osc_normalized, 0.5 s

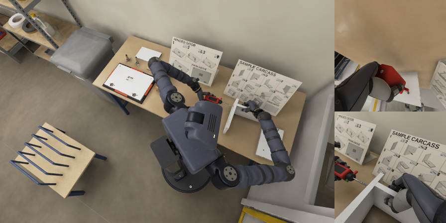R 523 58 114, -22 35 -91, 74 67 8, 9, tips 16 32 124, 21 57 126, 2 55 125, -12 53 122, -28 53 110. L 393 229 95, 61 -79 -3, 43 30 85, 26, tips 42 -28 120, 19 -74 125, 4 -63 123, -12 -62 121, -27 -67 109. Base. Camera -95 -177 1282, 11 40 -91, 86 -50 -11

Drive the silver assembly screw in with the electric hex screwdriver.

[0.002, -0.002, 0.003, 0.000, 0.000, 0.000, 1.00, 0.000, 0.000, 0.000, 0.000, 0.000, 0.000, 0.000, 0.000, 0.000, 0.000, 0.000, 0.000, 0.000, 0.000, 0.000, -0.046, 0.063, 0.005, -0.094, 0.152, -0.006, 0.74, 0.008, 0.003, -0.001, 0.000, 0.000, 0.000, 0.000, 0.000, 0.000, 0.000, 0.000, 0.000, 0.000, 0.000, 0.000, 0.000, 0.000, 0.000]
